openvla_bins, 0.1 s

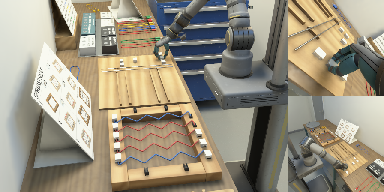R 91 -202 1751, 2 86 51, -99 8 -9, 14, tips 13 25 104, 20 51 105, 5 51 105. Base. Camera 743, -2 -86 -51

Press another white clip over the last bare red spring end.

127 125 126 128 128 128 2 128 128 128 128 128 128 128 128 128 128 128 128
